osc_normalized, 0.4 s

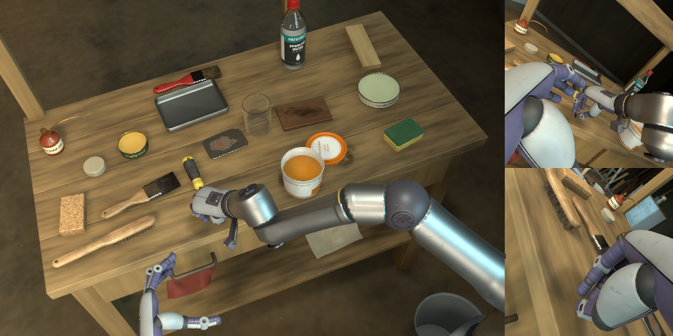R 725 12 39, 19 -13 -97, 96 25 15, 5, tips 17 42 136, 23 63 138, 5 63 138, -13 63 134. L 560 202 201, -19 -93 -31, -98 20 0, 106, tips 15 27 126, 30 -130 128, 6 -131 128, -19 -131 124. Camera 172 389 1143, 42 -41 -81, -76 -65 -7

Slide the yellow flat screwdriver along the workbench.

[0.187, -0.128, 0.008, -0.088, -0.082, 0.396, 0.51, 0.002, -0.019, 0.000, -0.001, 0.007, -0.005, 0.000, 0.019, 0.000, -0.003, 0.031, 0.003, 0.000, 0.000, 0.000, 0.000, 0.000, 0.000, -1.00, 0.000, 0.000, 0.000, 0.000, 0.000, 0.000, 0.000, 0.000, 0.000, 0.000, 0.000, 0.000]
